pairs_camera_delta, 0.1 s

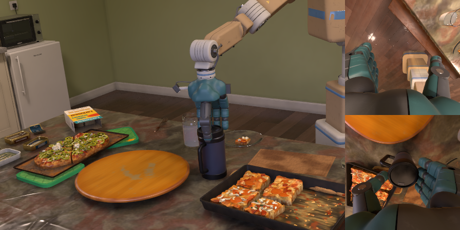R 127 46 1606, 10 95 31, 24 -32 92, 81, tips 0 -53 179, 43 53 184, 14 53 184, -14 53 184, -43 53 184. L 1117 -134 1488, 10 94 31, -99 13 -10, 156, tips 0 97 180, 43 -93 183, 14 -93 183, -14 -93 183, -43 -93 183. Camera 728, -9 -95 -31

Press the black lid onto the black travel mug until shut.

R: position x=+2 y=+7 z=+3 grip=-15 thumb thumb_x=+0 thumb_y=+23 thumb_z=-3 index index_x=+0 index_y=-12 index_z=-1 middle middle_x=+0 middle_y=-13 middle_z=-1 ring ring_x=+0 ring_y=-13 ring_z=-1 little little_x=+0 little_y=-12 little_z=-1 | L: position x=+0 y=+0 z=+0 rotation rx=-0.1 ry=+0.0 rz=+0.0
